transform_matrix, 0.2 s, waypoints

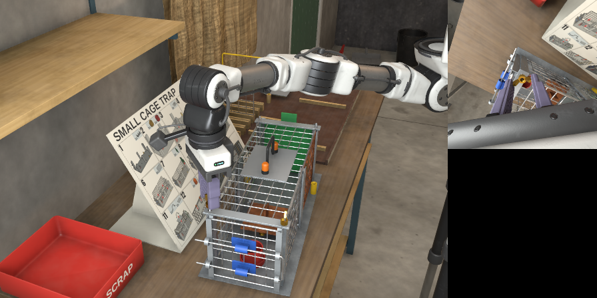R 592 579 190, 0 -1 -100, 72 -69 1, 31. Base. Camera 258 1240 732, 36 -78 -51, -91 -40 -2
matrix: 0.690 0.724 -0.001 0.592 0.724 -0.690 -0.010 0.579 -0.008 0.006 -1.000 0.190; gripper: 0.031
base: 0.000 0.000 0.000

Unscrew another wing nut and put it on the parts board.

matrix: 0.706 0.709 0.000 0.593 0.709 -0.706 -0.003 0.580 -0.002 0.002 -1.000 0.196; gripper: 0.000
base: 0.000 -0.001 0.000
